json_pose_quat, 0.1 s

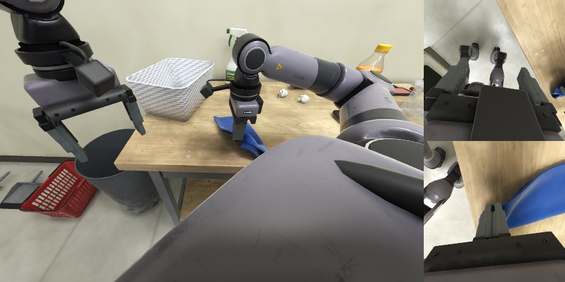R 307 -336 69, 1 -1 -100, 78 -63 1, 5. L 399 -61 162, 0 0 -100, 0 -100 0, 94. Camera 119 -57 351, 53 -50 -68, -68 -73 0
{"right": {"position": [0.307, -0.336, 0.069], "rotation": [0.008, 0.902, 0.432, 0.000], "gripper": 0.005}, "left": {"position": [0.399, -0.061, 0.162], "rotation": [0.000, 1.000, 0.000, 0.000], "gripper": 0.094}}

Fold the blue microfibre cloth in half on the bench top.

{"right": {"position": [0.306, -0.338, 0.070], "rotation": [0.007, 0.902, 0.432, -0.002], "gripper": 0.000}}
